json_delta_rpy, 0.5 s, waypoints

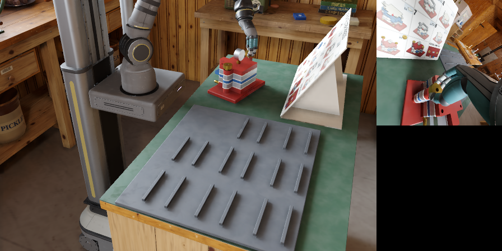R 440 174 129, 0 0 -100, 54 -84 0, 20, tips 14 24 104, 18 56 105, 3 56 104. Base. Camera 728 -1111 657, -32 77 -55, 92 38 -1

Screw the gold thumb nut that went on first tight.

{"arm": {"position": {"x": -1.1, "y": 0.0, "z": -1.4}, "rotation": {"roll": -0.1, "pitch": 0.0, "yaw": -0.5}, "grip": 0.33, "thumb": {"thumb_x": -0.4, "thumb_y": -4.2, "thumb_z": 0.1}, "index": {"index_x": 0.3, "index_y": 3.5, "index_z": 0.1}, "middle": {"middle_x": 0.1, "middle_y": 3.8, "middle_z": 0.4}}, "base": {"forward": -0.1, "left": 0.0, "turn_left": 0.0}}
